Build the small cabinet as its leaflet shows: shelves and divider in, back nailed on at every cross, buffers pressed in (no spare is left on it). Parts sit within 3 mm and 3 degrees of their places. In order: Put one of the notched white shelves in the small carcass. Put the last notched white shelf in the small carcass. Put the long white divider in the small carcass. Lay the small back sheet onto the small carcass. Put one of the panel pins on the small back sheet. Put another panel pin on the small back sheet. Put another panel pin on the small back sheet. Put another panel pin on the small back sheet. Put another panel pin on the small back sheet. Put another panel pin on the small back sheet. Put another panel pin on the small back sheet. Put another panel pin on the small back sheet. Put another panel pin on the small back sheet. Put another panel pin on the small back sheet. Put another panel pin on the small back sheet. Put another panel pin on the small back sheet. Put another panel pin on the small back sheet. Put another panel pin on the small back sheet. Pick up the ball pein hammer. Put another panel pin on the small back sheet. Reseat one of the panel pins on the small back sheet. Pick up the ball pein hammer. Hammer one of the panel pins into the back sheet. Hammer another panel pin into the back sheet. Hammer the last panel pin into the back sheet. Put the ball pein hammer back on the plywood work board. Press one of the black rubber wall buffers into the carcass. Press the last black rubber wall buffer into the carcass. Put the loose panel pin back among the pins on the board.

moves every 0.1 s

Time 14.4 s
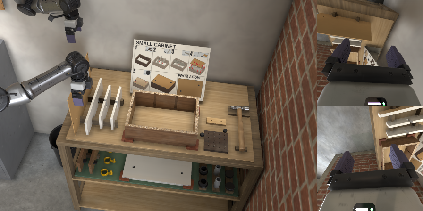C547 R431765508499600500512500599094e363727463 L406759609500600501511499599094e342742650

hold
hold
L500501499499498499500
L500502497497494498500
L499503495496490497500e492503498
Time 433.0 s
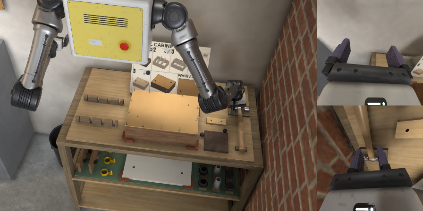C547 R621832557531595496405531509037e568750496 L386758606507522597599508491094e385739480

R490495484498487502500
R491499484498484503492
R492502485498482503500
R492502486497482503500
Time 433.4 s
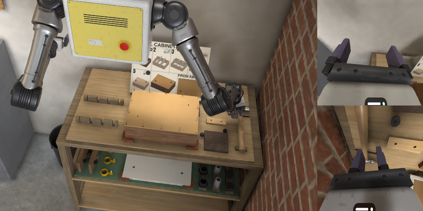C547 R617831550528596500405528487031e570744489 L386758606507522597599508491094e385739480

R492501486497482503500
R492501485497482504497
R492502485498482504507
R492502485498482503500
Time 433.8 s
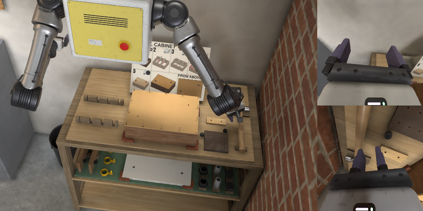C547 R614831545524597502409523465028e575737484 L386758606507522597599508491094e385739480

R492501485497483503500
R492501485497483503500
R492501486498482504500
R492502485498482504496
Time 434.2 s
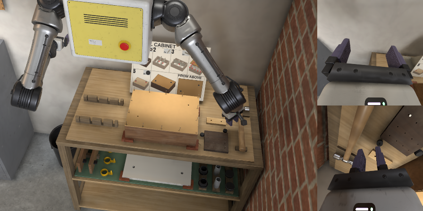C547 R610832538518598504421517440028e580730482 L386758606507522597599508491094e385739480

R493502484497482503500
R492502484497482503495
R492502485497482503505e511486501
R492501485498483504500
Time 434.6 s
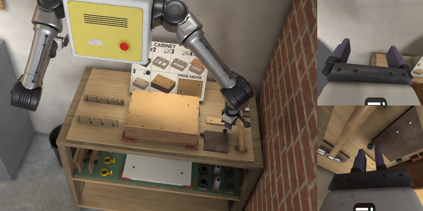C547 R607833532513599505439511422023e585723481 L386758606507522597599508491094e385739480

R492501485498483504500
R492501485497482503500
R492502485497482503500
R491502485497482503496
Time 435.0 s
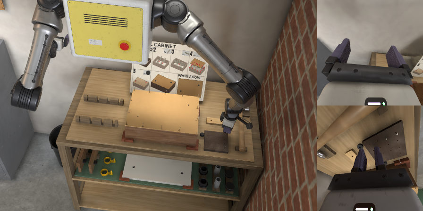C547 R604833526508600504457507410023e590717483 L386758606507522597599508491094e385739480

R492501484497483503500
R492502485498483503495
R492506485498484503505e507496507
R492511485498488503500
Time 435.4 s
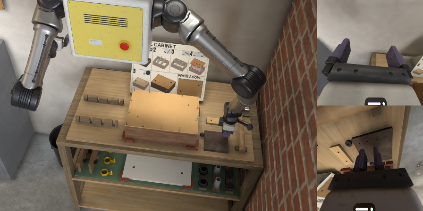C547 R600835519502600501483502402018e594714486 L386758606507522597599508491094e385739480

R493515488498493502500
R495516493
R497510496
hold
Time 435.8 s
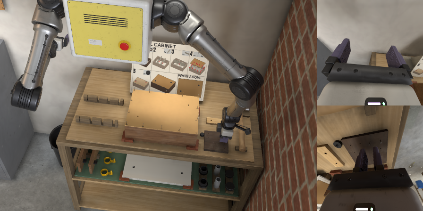C547 R598840516500600500489500401018e593718488 L386758606507522597599508491094e385739480

R500500500500500500503
hold
hold
R500500500500500500496
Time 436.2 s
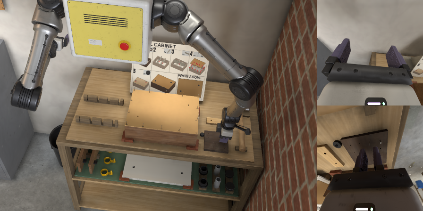C547 R598840516500600500489500401018e593718488 L386758606507522597599508491094e385739480

hold
hold
R500500500500500500506
R500500500500500500514
hold
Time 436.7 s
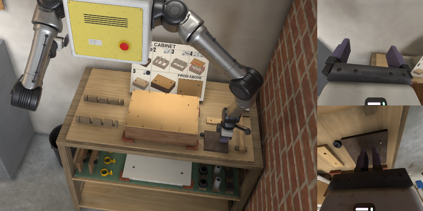C547 R598840516500600500489500401014e593718488 L386758606507522597599508491094e385739480

hold
hold
R500500500500500500491
hold
hold
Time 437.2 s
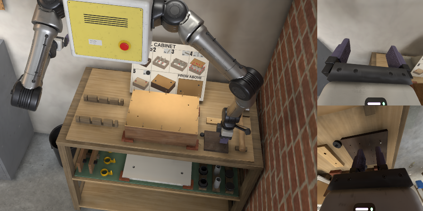C547 R598840516500600500489500401029e593718488 L386758606507522597599508491094e385739480

hold
hold
R500505499500500500495
R501510499500500500496
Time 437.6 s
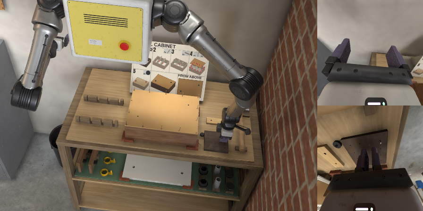C547 R598841515500600500489500401012e593718488 L386758606507522597599508491094e385739480

R500514499
R500514500
R500512500
R501509500
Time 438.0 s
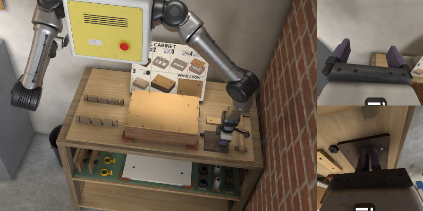C547 R598846515500600500489500401010e591723490 L386758606507522597599508491094e385739480

R500505500
hold
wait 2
R500500500500500500491
hold
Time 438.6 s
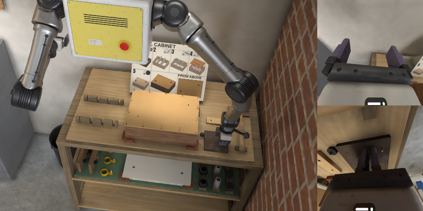C547 R598848515500600500489500401010e591724490 L386758606507522597599508491094e385739480

hold
hold
hold
hold
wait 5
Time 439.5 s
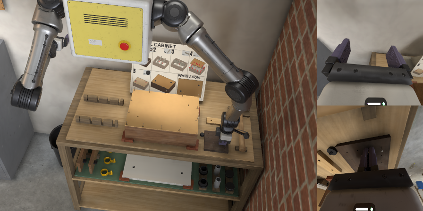C547 R598848515500600500489500401002e591724490 L386758606507522597599508491094e385739480

R500489500
R500477500e505480489
R500464500
R500459500
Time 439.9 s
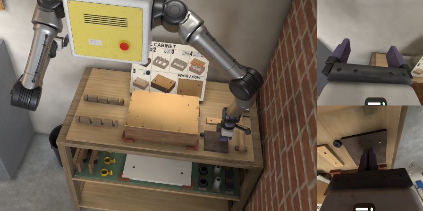C547 R598837515501600500489500401002e593717487 L386758606507522597599508491094e385739480

R500467500
R500481500
R499490500
R500491501
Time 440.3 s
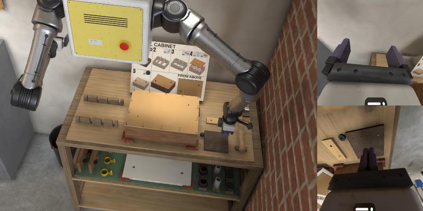C547 R598829515500600500489500401002e596708485 L386758606507522597599508491094e385739480

R501491501500500499500e506490502
R501492503501500498500e520485524
R500491502501500499500e533477548
R501488499500500501500e531476550
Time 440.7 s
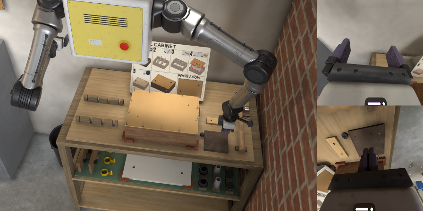C547 R598825516502600501490501401002e603702494 L386758606507522597599508492094e385739480

R501488497e519481533
R499488496e512485523
R498486499e513484529
R497483501e515482536
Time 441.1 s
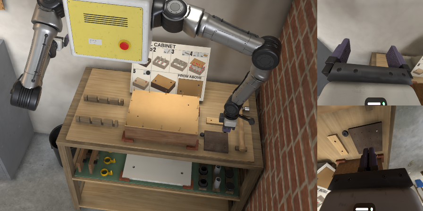C547 R597820515501600500489500401002e610694506 L386758606507522597599508491094e385738480

R496481501
R495481499
R489481499500500501500
R476482498
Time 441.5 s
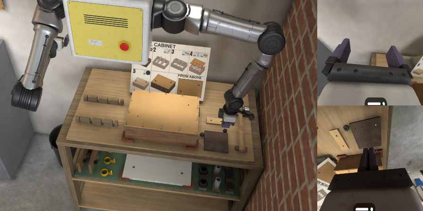C547 R595813515501600500489500401002e615688521 L386758606507522597599508491094e385739480

R463486496
R455493494e497507488
R452498494e495515482
R450500496
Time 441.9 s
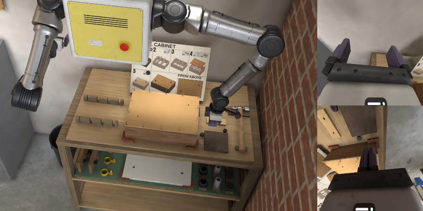C547 R576809513500600500489500401002e614690519 L386758606507522597599508491094e385739480

R451503498500500500500e491526478
R454512496
R463519498
R478521497
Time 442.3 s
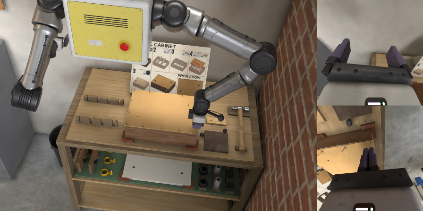C547 R558814512500600500489500401002e609702508 L386758606507522597599508491094e385739480

R493517499
R500509500
hold
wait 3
R499503500
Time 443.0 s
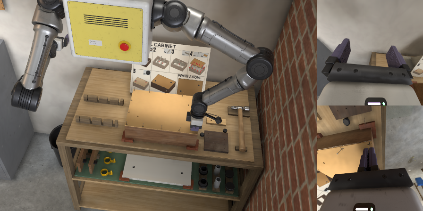C547 R558818512501600500489500401002e607706505 L386758606507522597599508491094e385739480

R499505499
R499505499
R500504500
hold
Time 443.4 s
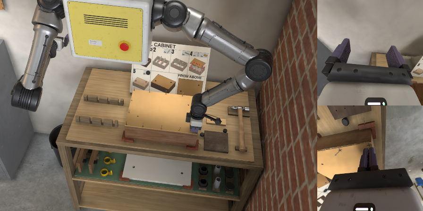C547 R558820512501600500489500401002e606708504 L386758606507522597599508491094e385739480

R500501500
hold
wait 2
R500501500
hold
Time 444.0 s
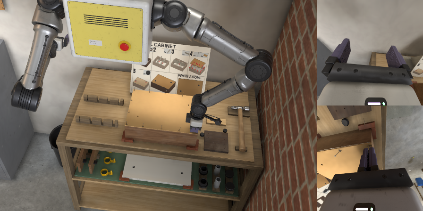C547 R558820512501600500489500401002e606708504 L386758606507522597599508491094e385739480

R500502500
R500502501
R500502501
R500503501
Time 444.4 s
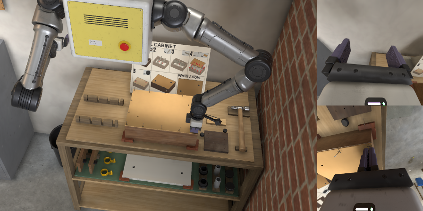C547 R558820512501600500489500401002e606709504 L386758606507522597599508491094e385739480

hold
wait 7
R499503501
R499504501
R499505501
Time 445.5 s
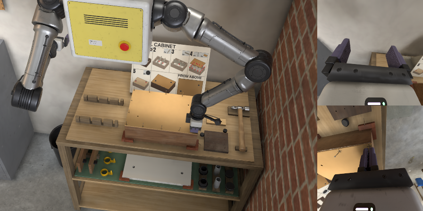C547 R558821512501600500489500401002e606709504 L386758606507522597599508491094e385739480

R499506501
R499507501
hold
hold
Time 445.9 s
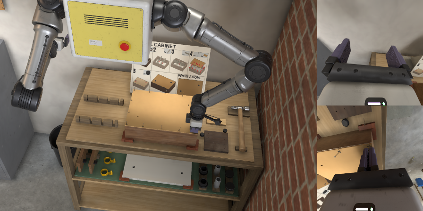C547 R558821512501600500489500401002e606709504 L386758606507522597599508491094e385739480

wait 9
R499507501
hold
hold
hold
hold
hold
hold
hold
hold
R498507500
hold
hold
hold
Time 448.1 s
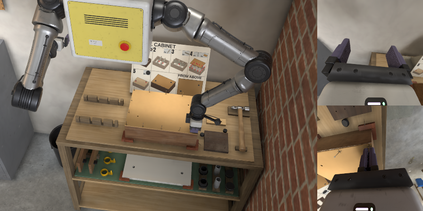C547 R558821512501600500489500401002e606709504 L386758606507522597599508491094e385739480

R498508501
hold
hold
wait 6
R499505500
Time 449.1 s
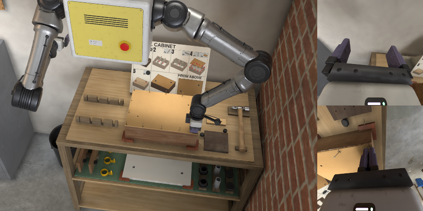C547 R558821512501600500489500401002e605709504 L386758606507522597599508491094e385739480

R499504500
R499503500
R500501500
hold
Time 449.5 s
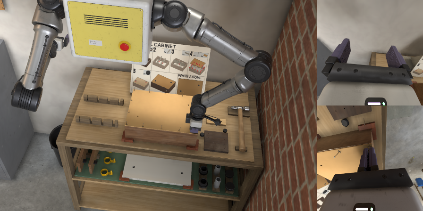C547 R558821512501600500489500401002e606709504 L386758606507522597599508491094e385739480

hold
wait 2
R500501500500500500514
R500501500500500500510
hold
